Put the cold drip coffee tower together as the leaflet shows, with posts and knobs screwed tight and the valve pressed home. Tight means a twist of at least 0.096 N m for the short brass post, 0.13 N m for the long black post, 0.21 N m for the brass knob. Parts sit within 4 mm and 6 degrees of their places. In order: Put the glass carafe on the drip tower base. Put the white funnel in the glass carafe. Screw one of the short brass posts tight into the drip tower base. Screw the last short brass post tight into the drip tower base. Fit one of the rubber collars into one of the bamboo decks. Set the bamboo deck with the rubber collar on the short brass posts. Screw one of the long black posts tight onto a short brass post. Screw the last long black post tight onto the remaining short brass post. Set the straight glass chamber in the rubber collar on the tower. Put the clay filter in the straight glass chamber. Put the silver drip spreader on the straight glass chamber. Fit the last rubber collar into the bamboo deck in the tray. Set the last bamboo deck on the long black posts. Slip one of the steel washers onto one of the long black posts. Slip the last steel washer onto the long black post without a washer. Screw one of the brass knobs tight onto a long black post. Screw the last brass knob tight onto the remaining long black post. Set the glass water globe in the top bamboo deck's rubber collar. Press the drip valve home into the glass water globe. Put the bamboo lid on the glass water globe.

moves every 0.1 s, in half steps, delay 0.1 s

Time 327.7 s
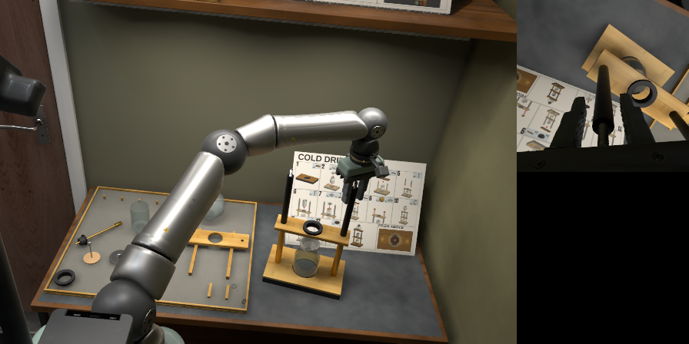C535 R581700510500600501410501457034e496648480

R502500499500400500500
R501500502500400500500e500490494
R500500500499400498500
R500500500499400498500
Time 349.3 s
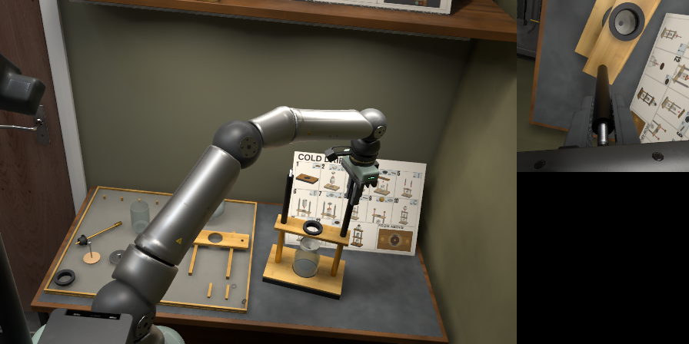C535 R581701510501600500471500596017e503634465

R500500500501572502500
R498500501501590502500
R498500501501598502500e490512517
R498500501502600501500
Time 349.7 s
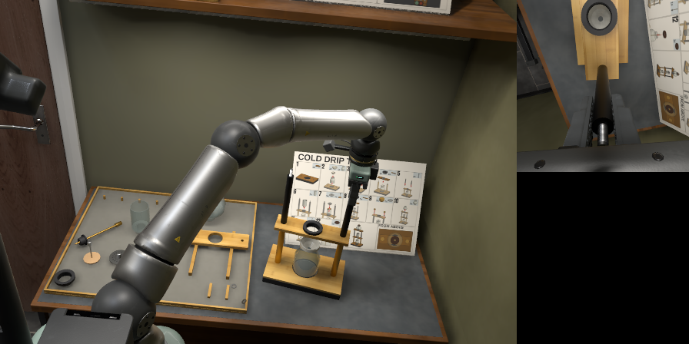C535 R581701510501600500529500596017e502635467

R499500502500600500500
R501500502500600500500
R501500502502600499500e493514514
R500500500502598499500
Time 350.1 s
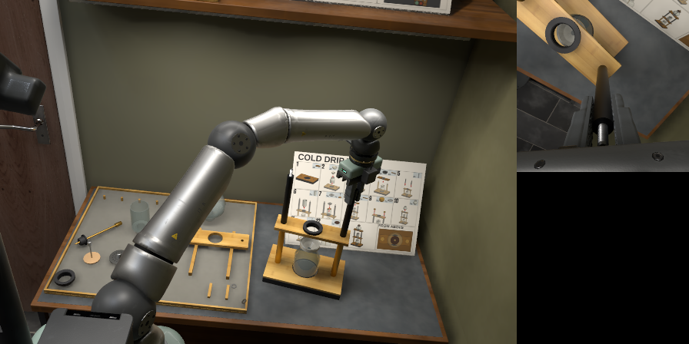C535 R581701510501600499587500549017e500637470

R501500502502580499500
R501500502502556499500
R501500502502530499500
hold
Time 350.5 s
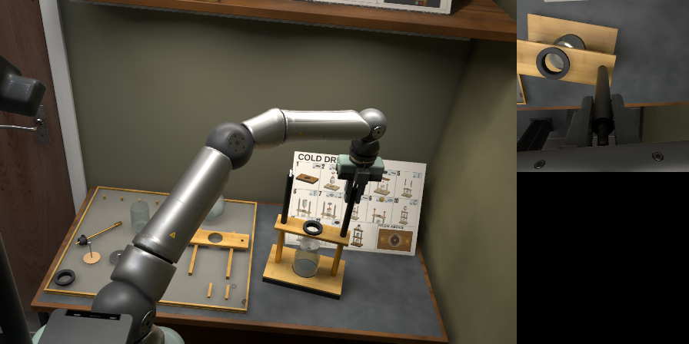C535 R581701510500600499600500498017e499639472

hold
R501500502502522499500
R501500502502546499500
R500500500502570499500e493510514
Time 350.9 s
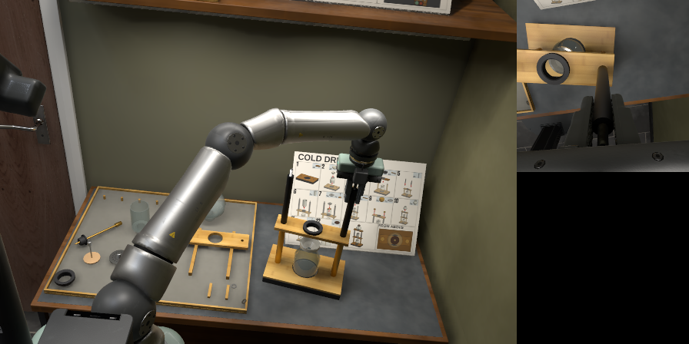C535 R581701510500600500599500490017e499640472

R500500500502590499500
R501500502500600500500
R500500500500602500500
R500500500500600500500e493514514
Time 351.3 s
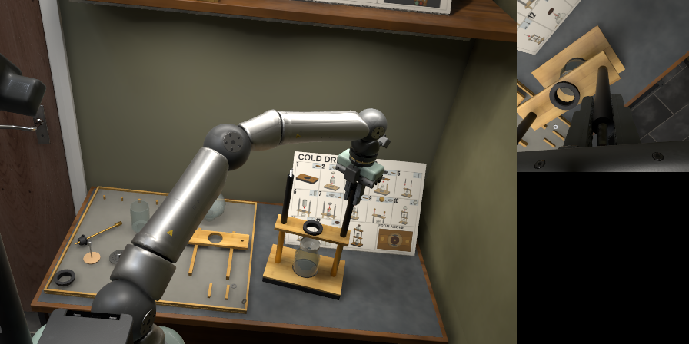C535 R581701510500600500567500426017e497642475

R500500500500600500500
R500500500500602500500
R500500500502600499500
R500500500502580499500e498514509
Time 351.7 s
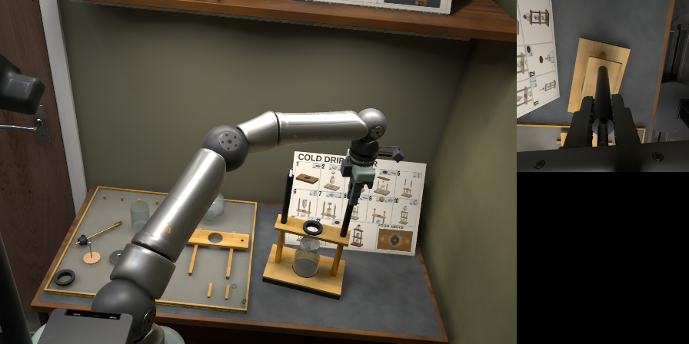C535 R581701510500600500498500400017e496645477

R498500501501558502500
R499502502502532501500
hold
hold
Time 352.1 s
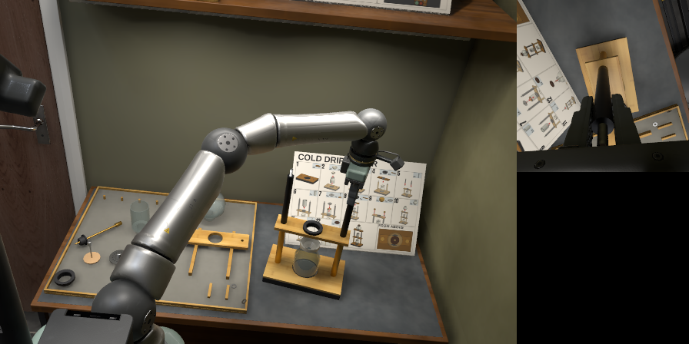C535 R581701510500600500463500407018e496647479

hold
hold
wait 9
R500502500500522500500
R500502500500546500500
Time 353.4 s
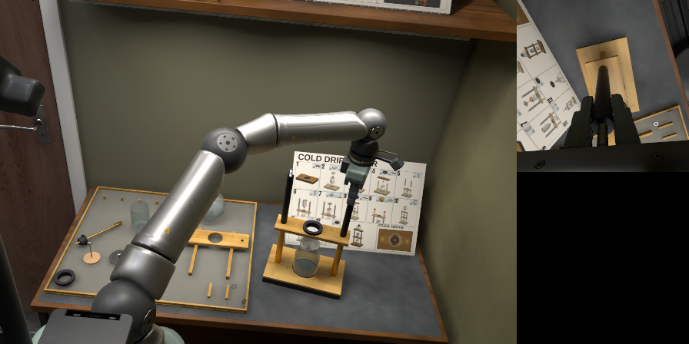C535 R581701510500600500461500408018e496647479

R501502502502572499500
R501502502502592499500e498514509
R501502502502600501500
R502502499502602499500
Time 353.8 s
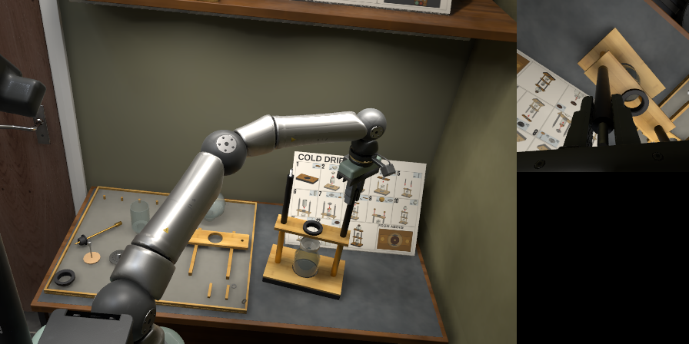C535 R581701510500600500417500445018e496649480

R502502499502602499500e497512511
R500502500502600499500
R500502500500602500500
R500502500500598500500e500516506
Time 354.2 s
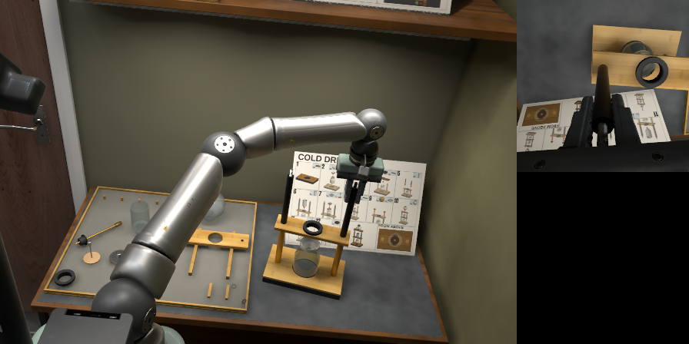C535 R581701510501600501402500518018e495651482

R500500500500580500500
R498500501500558500500
R498500501500532500500
hold
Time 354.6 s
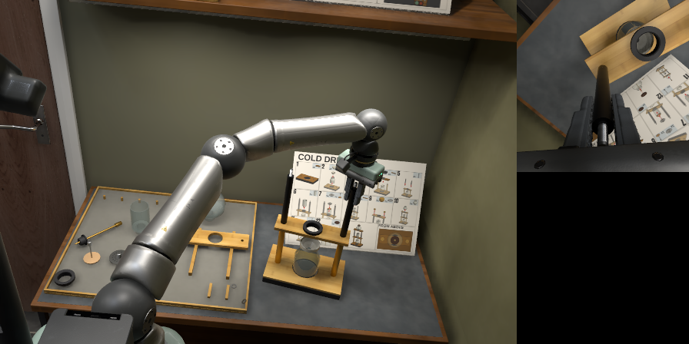C535 R581701510501600501424500565017e495653482

R500500500500502500500
hold
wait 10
R498500501500508500500
R498500501500516500500
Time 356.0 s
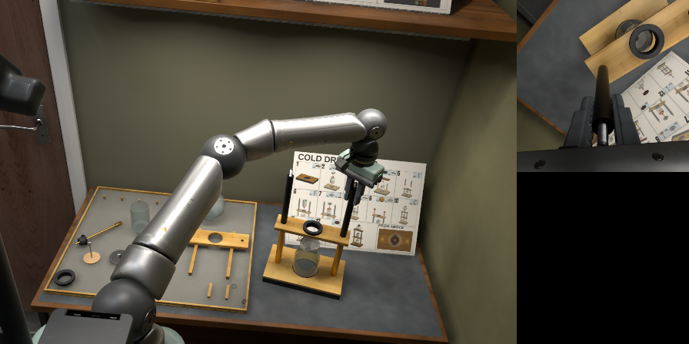C535 R581701510501600500426500567017e495654482

R498500501500524500500
R500500500500532500500
R500502500500536500500
R500502500500534500500e498508507
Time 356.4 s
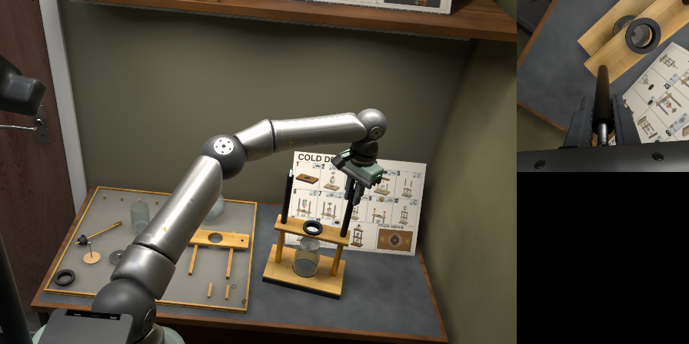C535 R581701510501600500435500576018e495654483

R498502501500528500500
R498500501500520500500
hold
R500500500500504500500
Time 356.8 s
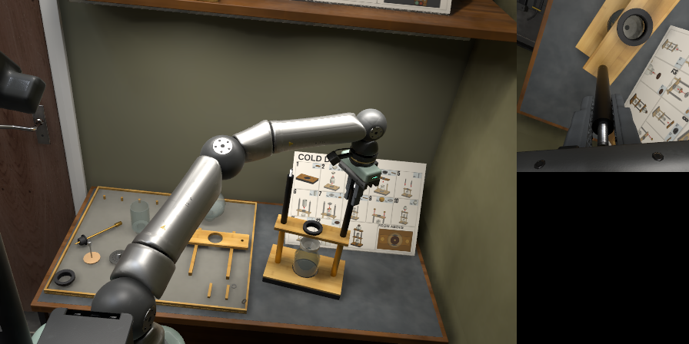C535 R581701510501600500455500589018e495655483

hold
hold
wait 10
R498500501500500500523
hold
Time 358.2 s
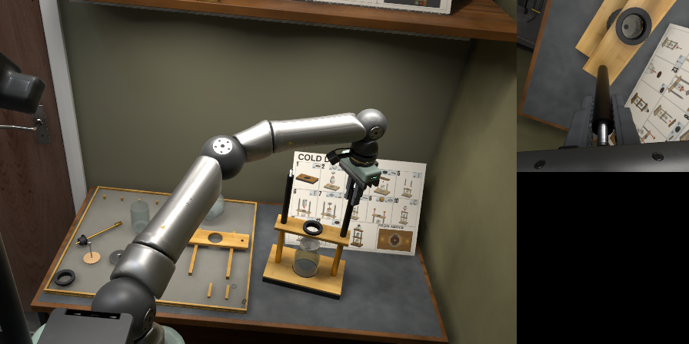C535 R581701510501600500456500590017e495655483

hold
hold
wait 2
R502486499500494500500
R502470499500486500500
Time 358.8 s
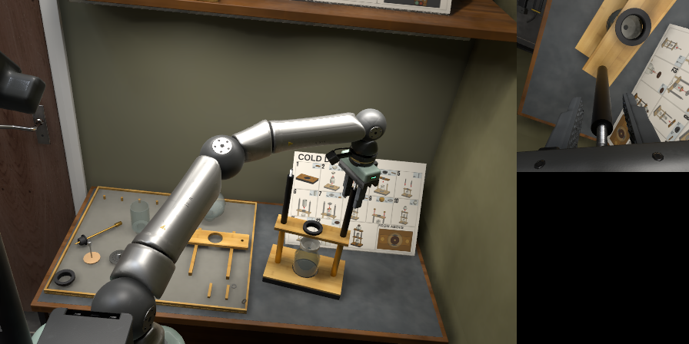C535 R581701510501600500456500590040e495655484

R500454500500478500500
R498442501500472500500
R500434500500470500500e517478477
R498438499500470500504
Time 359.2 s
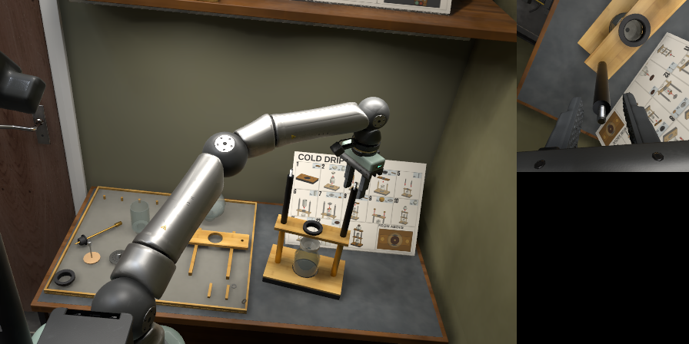C535 R581693510501600500445500583040e497650480

R480452501500468500500
R455466503500468500500
R432480509500466500500
R416492511500466500505e409476524
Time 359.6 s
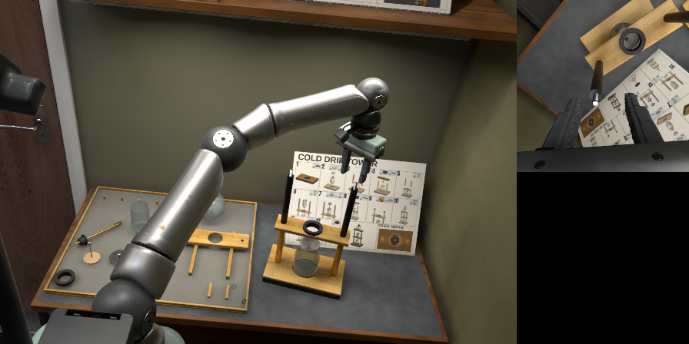C535 R576681510501600501425500566044e494645479

R409498509500466500500
R409498509498466501504
R409496507498466501500e409476507
R407496510500466500503
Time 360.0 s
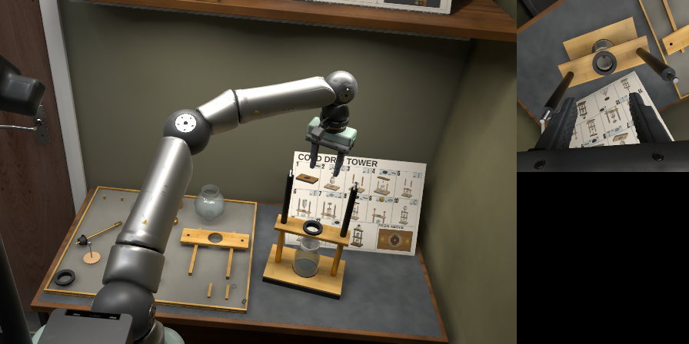C535 R557679512501600501410500544053e473639482

R407498510500466500500
R409498507498466501504
R410502511498466501500e420486486
R411508515498466501500
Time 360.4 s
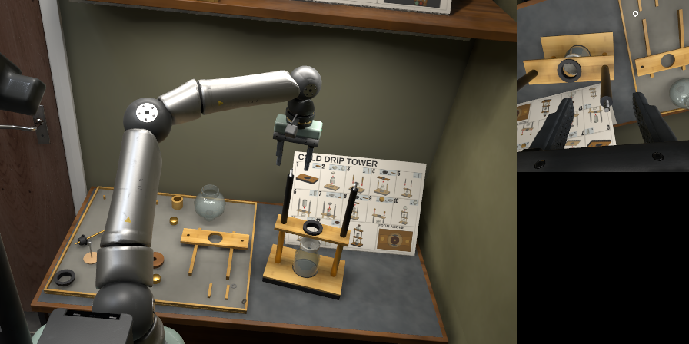C535 R539679514501600502402500522060e453633481

R414520518498470501500
R419530521500474500505
R421536523500474500500e437506489
R422538524500474500500
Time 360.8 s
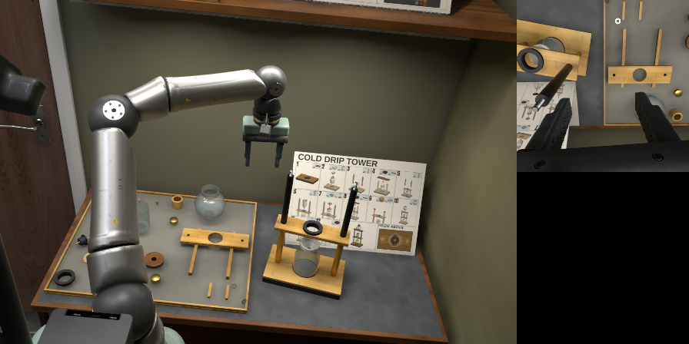C535 R518683518501600501400501495065e437631477

R422540526500474500500
R422540524498474501505
R422540526498474501500e449514488
R422540526500476500500
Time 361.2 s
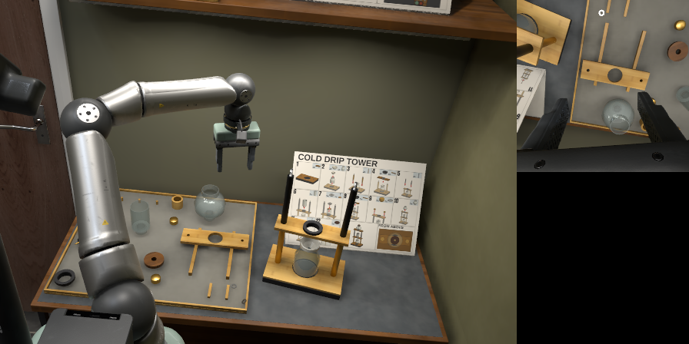C535 R500692524501600501403501475070e424633474

R422540526501476502500
R422538524501474502505
R424538526500474500500e457516486
R422540526500474500503
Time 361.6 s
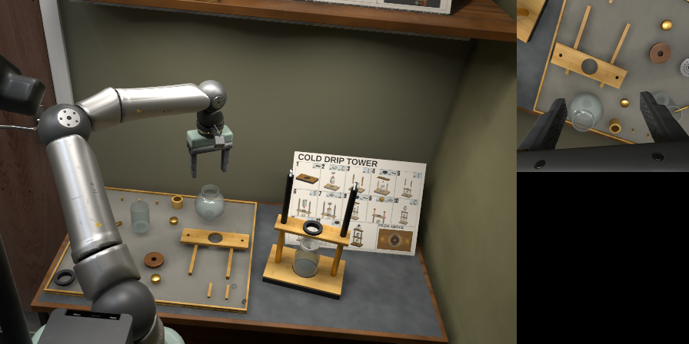C535 R485700529500600501409500459075e414635471

R422540526500474500500
R422538524500474500500
R422538524500474500500e466520488
R422540524500476500505
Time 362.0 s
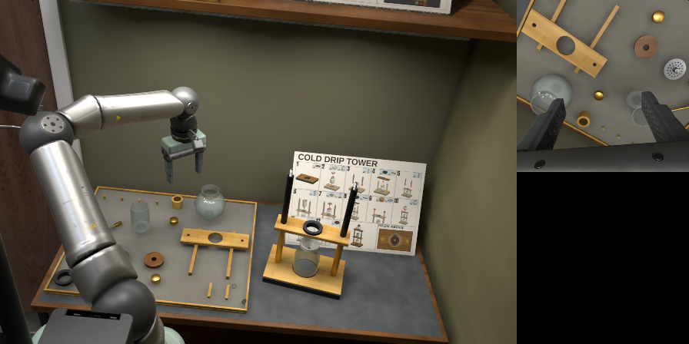C535 R466709535500600501420501439078e406639468

R422540524500476500500
R424540526500474500500
R427544527501478502500e475528498
R428550527501484502500
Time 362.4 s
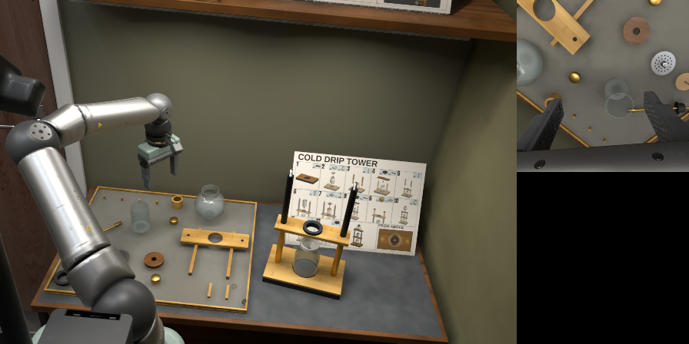C535 R449718541501600500434501425083e400643466

R437556527500492500500
R446558524502498499505
R465558515
R481554507501500502497
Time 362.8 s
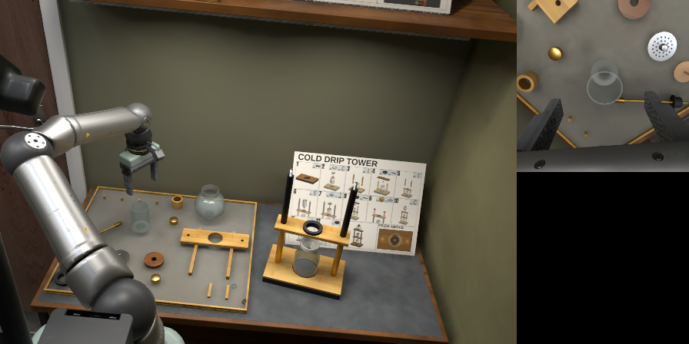C535 R435730547500600500439501420088e395651467

R495542503e494526510
R501530502
R500516500
hold
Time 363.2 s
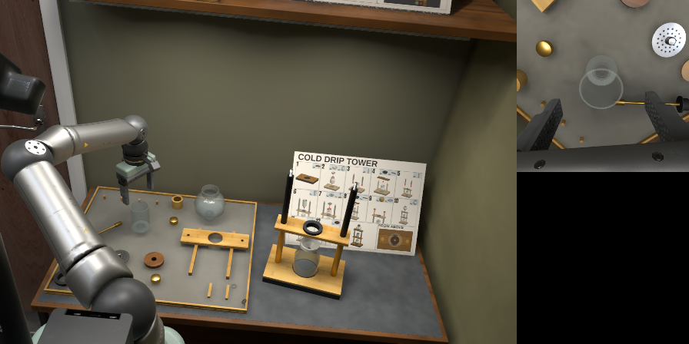C535 R432740548500600500439500420085e394657469

hold
hold
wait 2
R498508501500500500496
R499518502500500500490
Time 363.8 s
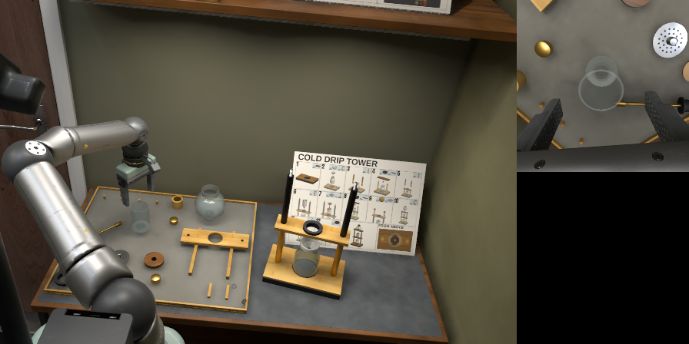C535 R432740548500600501439500420085e394657469

R499530504
R499538504
R501540504
R501538502
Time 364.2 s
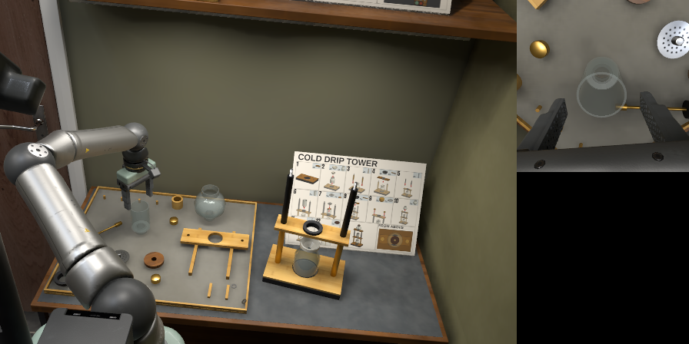C535 R432746548500600501439500420075e394660471

R500530500
R498522501
R500512500
hold
